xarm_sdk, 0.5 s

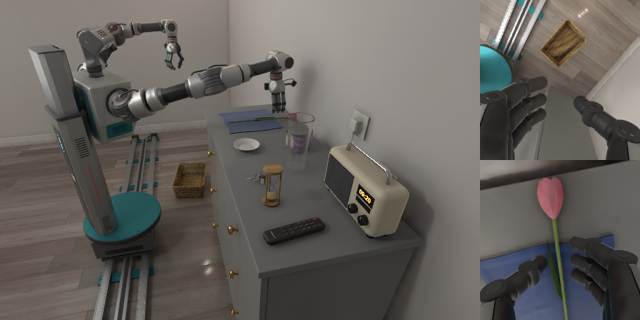R 676 -569 888, 7 -5 -100, -59 -81 0, 27, tips 0 -24 145, 23 20 146, 0 20 146, -23 20 146. L 611 234 974, 0 0 -100, 100 -3 0, 32, tips 0 26 144, 23 -24 146, 0 -24 146, -23 -24 146. Base. Camera -366 -1408 1375, 59 63 -51, 73 -69 0
right.set_servo_cartesian([675.8, -569.5, 888.2, 179.9, -4.9, -35.8])
right.set_gripper_position(179)
right.move_thumb(0.0, -24.3, 144.5)
right.move_index(23.0, 20.0, 146.3)
right.move_middle(0.0, 20.0, 146.3)
right.move_ring(-23.0, 20.0, 146.3)
left.set_servo_cartesian([610.9, 234.0, 974.1, 180.0, 0.2, 88.4])
left.set_gripper_position(215)
left.move_thumb(0.0, 25.9, 143.9)
left.move_index(23.0, -23.7, 146.0)
left.move_middle(0.0, -23.7, 146.0)
left.move_ring(-23.0, -23.7, 146.0)
base.move(0.0, 0.0, 0.0)

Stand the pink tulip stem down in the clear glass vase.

right.set_servo_cartesian([676.9, -569.7, 883.8, 180.1, -4.9, -34.2])
right.move_thumb(0.0, -23.3, 144.6)
right.move_index(23.0, 20.1, 146.3)
right.move_middle(0.0, 20.1, 146.3)
right.move_ring(-23.0, 20.1, 146.3)
left.set_servo_cartesian([612.3, 238.2, 972.8, 180.0, 0.2, 89.2])
left.set_gripper_position(243)
left.move_thumb(0.0, 27.2, 145.3)
left.move_index(23.0, -26.1, 146.5)
left.move_middle(0.0, -26.1, 146.5)
left.move_ring(-23.0, -26.1, 146.5)
base.move(0.1, 0.2, 0.0)
